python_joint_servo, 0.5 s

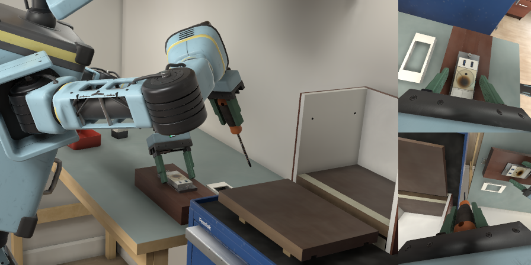R joints 127 55 -88 123 -95 84 -144, 471 -217 295, 45 9 -89, -50 85 -17, 33. L joints 77 34 -75 114 -112 62 -4, 423 5 70, 11 -56 -82, -98 -19 0, 72. Torso joints 468. Base. Camera -88 -1563 728, 32 90 -31, 95 -32 5
right.servo_j([2.212, 0.964, -1.540, 2.148, -1.660, 1.460, -2.510])
right.gripper.move(0.033)
left.servo_j([1.352, 0.585, -1.309, 1.989, -1.959, 1.087, -0.071])
left.gripper.move(0.072)
torso.move(0.468)
base.move(0.000, 0.000, 0.000)

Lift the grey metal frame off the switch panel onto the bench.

right.gripper.move(0.000)
left.servo_j([1.347, 0.585, -1.311, 1.988, -1.965, 1.083, -0.071])
left.gripper.move(0.035)
